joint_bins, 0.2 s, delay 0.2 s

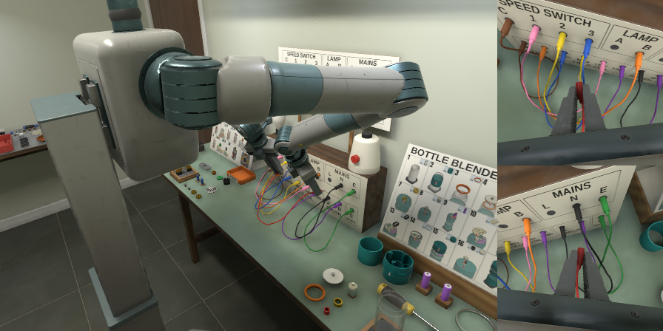R joints 85 21 -127 121 -147 73 -36, 545 -85 998, 50 1 -87, -34 -92 -20, 11. L joints 64 32 -101 122 27 -87 120, 542 116 999, 50 3 -87, 33 -93 16, 11. Torso joints 946. Camera -159 -741 1592, 49 74 -45, 81 -58 -7

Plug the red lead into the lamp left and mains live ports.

121 133 136 117 124 110 98 0 131 127 125 115 131 153 106 0 128
